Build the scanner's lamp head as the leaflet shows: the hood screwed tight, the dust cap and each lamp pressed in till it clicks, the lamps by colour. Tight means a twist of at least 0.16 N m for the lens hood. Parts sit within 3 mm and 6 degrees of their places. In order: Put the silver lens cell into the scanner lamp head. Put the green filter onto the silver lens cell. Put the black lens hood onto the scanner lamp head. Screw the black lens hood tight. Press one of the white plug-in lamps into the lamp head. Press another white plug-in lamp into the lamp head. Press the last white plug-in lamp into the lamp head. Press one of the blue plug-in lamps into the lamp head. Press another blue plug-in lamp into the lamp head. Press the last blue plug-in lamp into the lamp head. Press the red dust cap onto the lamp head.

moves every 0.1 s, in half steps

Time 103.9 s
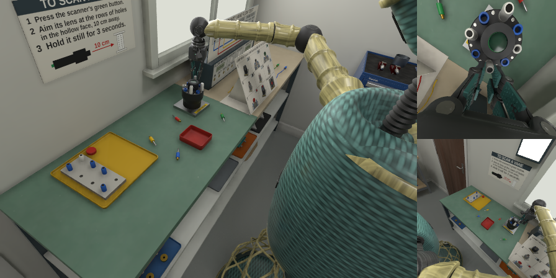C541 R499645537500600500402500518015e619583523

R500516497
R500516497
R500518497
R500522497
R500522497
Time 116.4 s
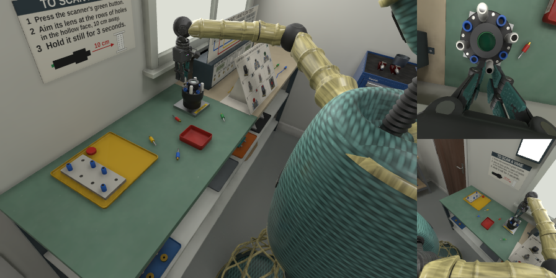C541 R482643526500600500443500418015e602583522

hold
hold
R499502496
R501504494
R502506496
R502508499
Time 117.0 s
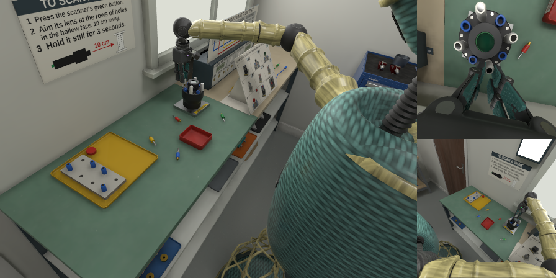C541 R482644526500600500444500417015e602583522

R502508499
R500510497
R500512497
R500514497
R500516497
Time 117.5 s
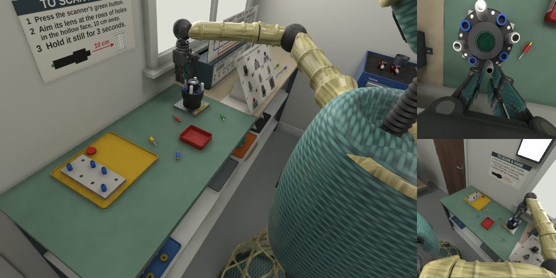C541 R482645526500600500444500417015e602583522

R500518497
R500520497
R500524497
hold
hold
R500510497e504514502
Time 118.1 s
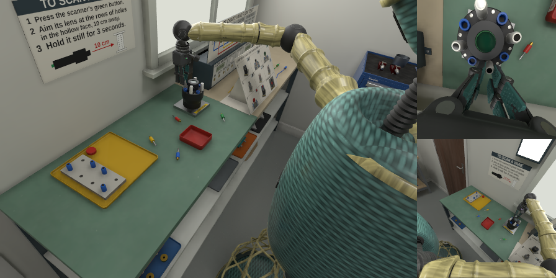C541 R482646526500600500444500417015e602584522

R500502497e504512502
R500500497e503502500
R500496497
hold
hold
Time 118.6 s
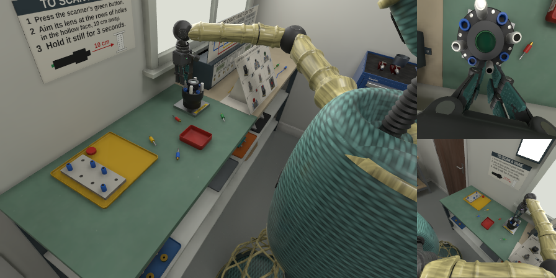C541 R482646526500600500444500417015e602585522

R500496497500500500510
R500498497500500500506
hold
hold
hold
hold
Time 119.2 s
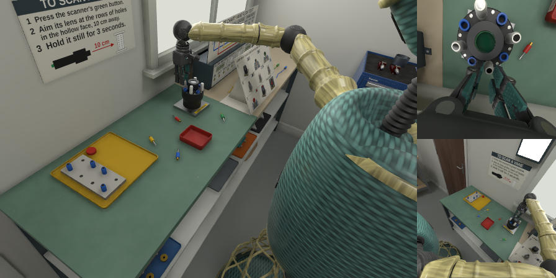C541 R482646526500600500444500417022e602585522

R499480498
R499460498
R496440493500502500500
R493432480
R482444450500504500500
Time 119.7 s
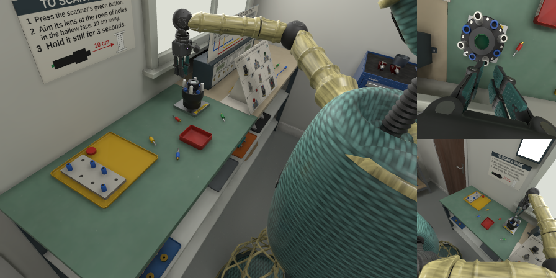C541 R481633523500600500442500418022e602580522

R469464422500506500508
R463488406500508500500
R461500400500506500500e454498492
R462508399500506500500
R461510400500506500500
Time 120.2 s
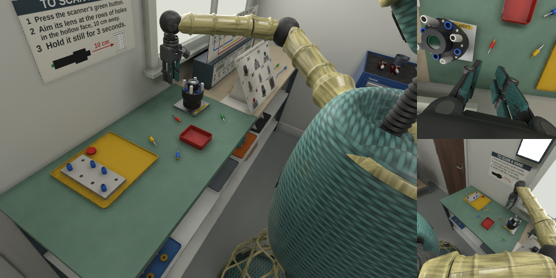C541 R472631500500600500438500422030e591577519

R461508400499506498500
R461506400499506498500
R461506400498508501500
R462508401498508501500e441498479
R464508400500506500500e434498474
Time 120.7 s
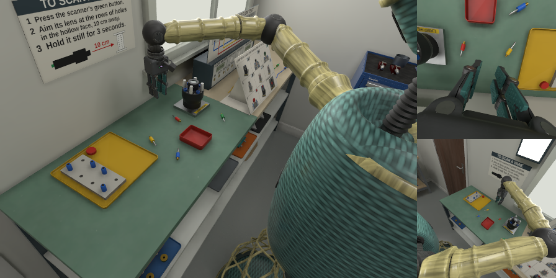C541 R461633473500600500433500426030e574575514

R461508397500506500500e436498473
R459506398498506501500
R461508400498506501500
R462508401500506500500
R461508400500506500500
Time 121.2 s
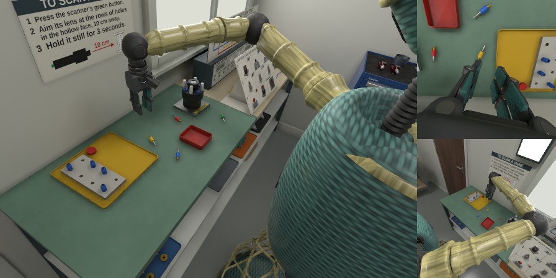C541 R450636443501600500428501431030e555573504

R461506400498506501500e433498457
R462506399498506501500e433502454
R462508401501506502500e432502450
R462508401501508502500
R462508401498508501500
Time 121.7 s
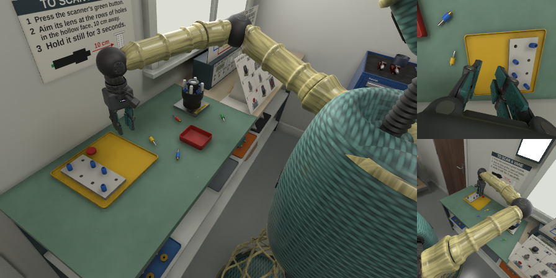C541 R439638415500600500424501436030e536572490

R462508399498506501500
R462510401500506500500
R462512401500506500500
R463526406498506501500
R468542415500506503500
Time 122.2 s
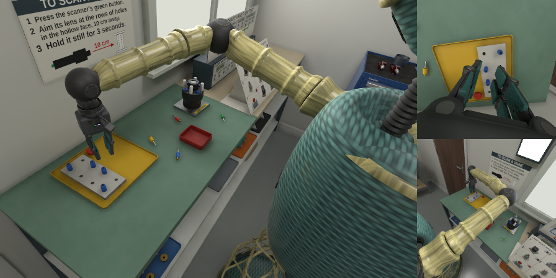C541 R429643389501600500420501440030e518573472

R476562437500506503500
R485570460498506501500e471544472
R495568481498506501500
R498558494
R502540499
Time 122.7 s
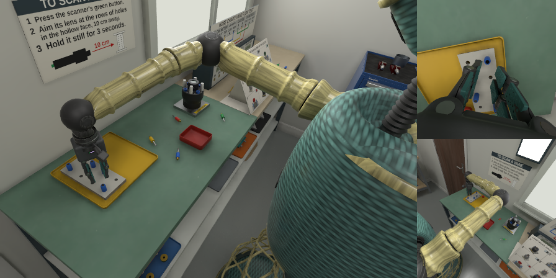C541 R426660381500600500417500444030e511582464

R500524500
R500510500
hold
hold
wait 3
R501500502
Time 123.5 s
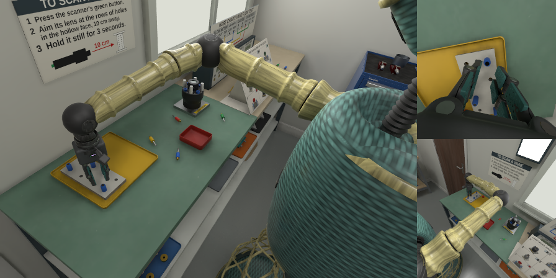C541 R426662381500600500417500444030e511584464

hold
hold
hold
R501516502
R503532503
R503542503
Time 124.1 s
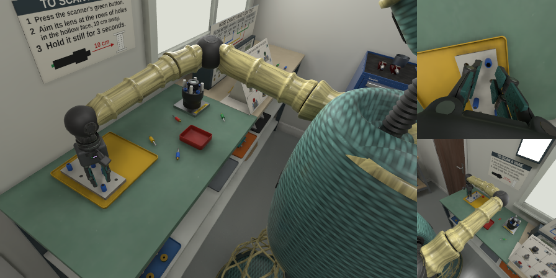C541 R426666381500600500417500444030e511586465

R502540499
R500528497
R500516500
R501506502
hold
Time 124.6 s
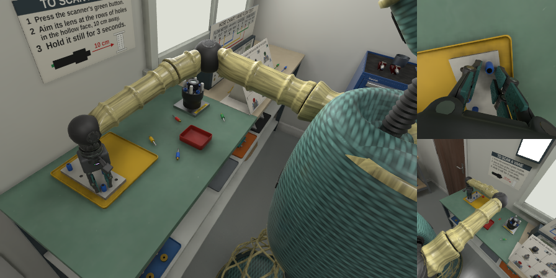C541 R427673382500600500417500444030e510589465

hold
R499500498502502499470
hold
R500500500500500500500
hold
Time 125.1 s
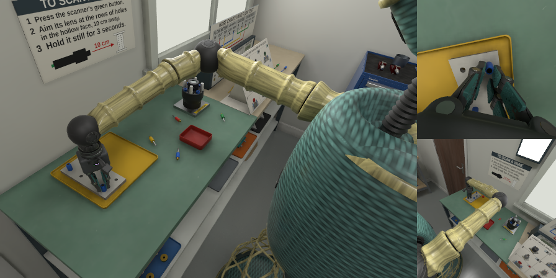C541 R426673381500600500417500444015e510589464

hold
hold
R502486499
R502470499
R500452500
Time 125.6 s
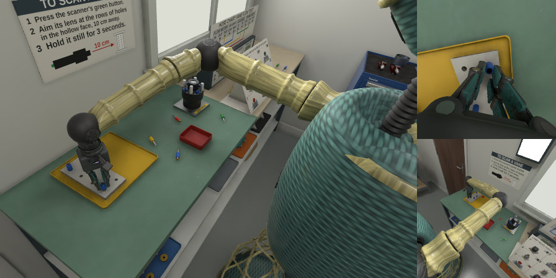C541 R427670382500600500417500444015e511587465

R500438500
R501420504
R506408513e516456513
R514410535e526462528
R523424559
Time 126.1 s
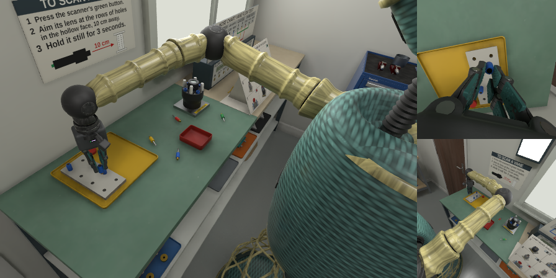C541 R428650384500600500417500444015e515576468

R533446580
R538468593
R538482599
R539488600
R541488599
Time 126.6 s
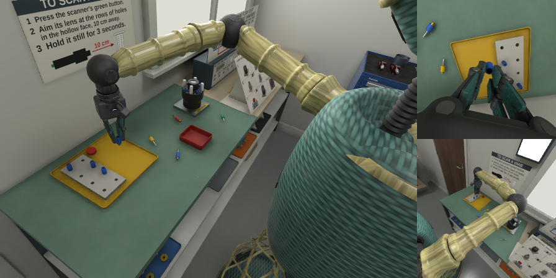C541 R438639410500600500417499444015e531571486

R541488599
R541488599e567506556
R539488600
R539488597
R539486597
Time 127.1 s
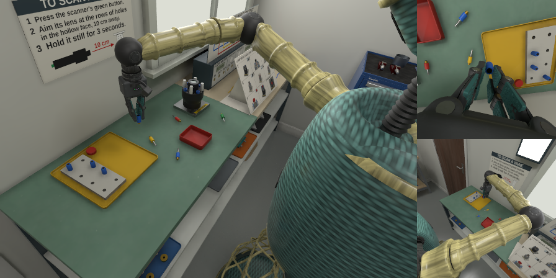C541 R449636437500600500417499444015e551572502

R539486597502498499500
R539488597
R539488597e569508536
R539488597e569510533
R539488597e568506529
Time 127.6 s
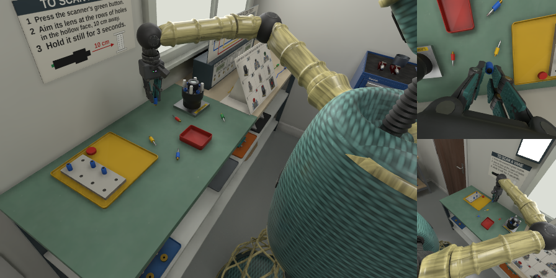C541 R459633462500600500418500443015e571573512

R539486597e566506526
R539486597
R539488597
R539488597
R541488599
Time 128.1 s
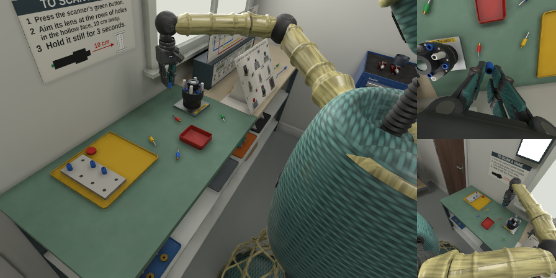C541 R471629492500600500418500443015e588574518

R539488597
R539486597e549512512
R538486596
R538488596
R539494597
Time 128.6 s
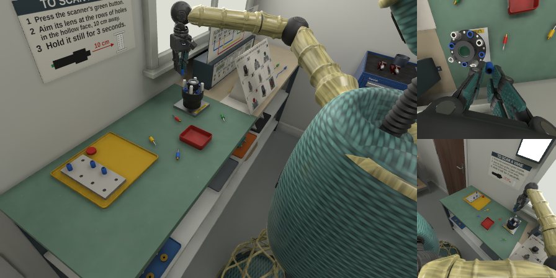C541 R481626519500600500418500443015e602576521

R537506591
R527536566
R515564537
R506568513
R501554502500498500500e498526504
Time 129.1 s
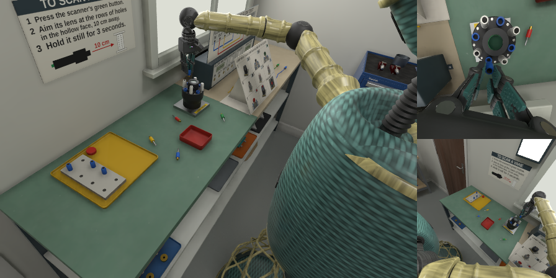C541 R488637535500600500418500443015e608581522

R500536497
R500522497
R499508498
R499502498
hold
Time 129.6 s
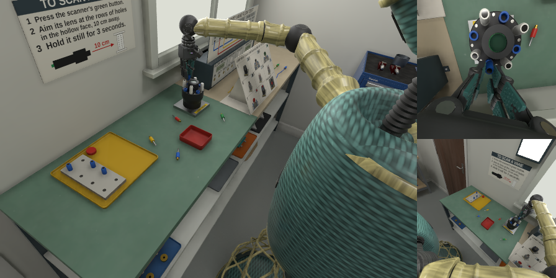C541 R488643535500600500418500443015e608583523

hold
R500498497
hold
R499496496
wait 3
R500500497
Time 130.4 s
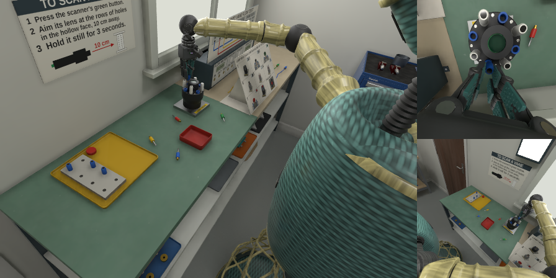C541 R488643534500600500418500443015e608583523

R500502497
R502506499
R500508500
R499508498
R499508498
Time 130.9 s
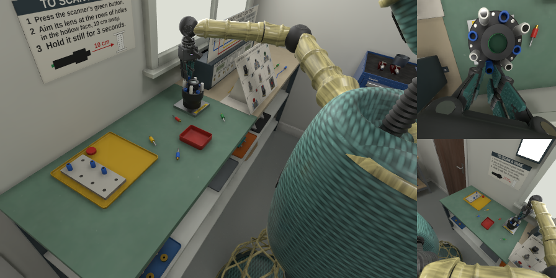C541 R488644534500600500418500443015e608584523

R500510497
R500512497
R500516497
R500516497
R500518497
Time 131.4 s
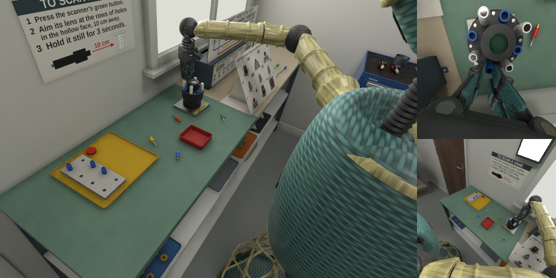C541 R488645534500600500418500443015e608584523

R500522497
R500524497
hold
R500516497
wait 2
R500508497
R500502497
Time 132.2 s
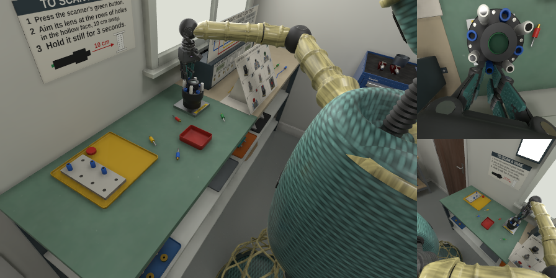C541 R488646534500600500418500443015e607584523

R500498497
R500496497
hold
hold
R500496497500500500510
R500498497500500500506
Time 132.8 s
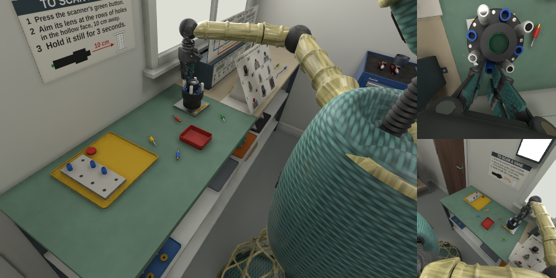C541 R488646534500600500418500443015e608584523

hold
hold
hold
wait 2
R499480498
R497458497
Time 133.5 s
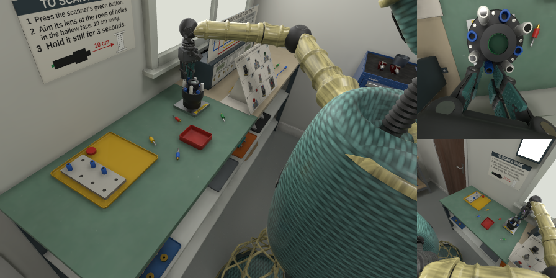C541 R488645534500600500418500443021e608584523

R497438490500504500500
R491430479500508500500
R477444451500512500500
R462468423500514500509e464486494
R455490405502514499500e455492493
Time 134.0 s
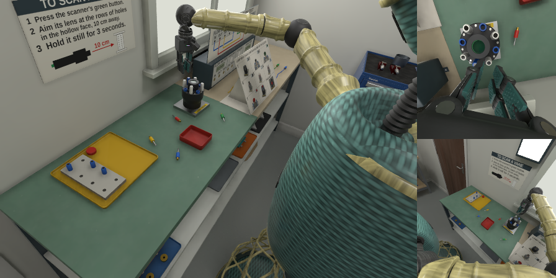C541 R483631524499600500414499450026e604578522

R452504399502514499500e448492491
R452508399500516500500e447492490
R454508401497516500500e446494488
R454508401498514501500e442494486
R452508399500514500500
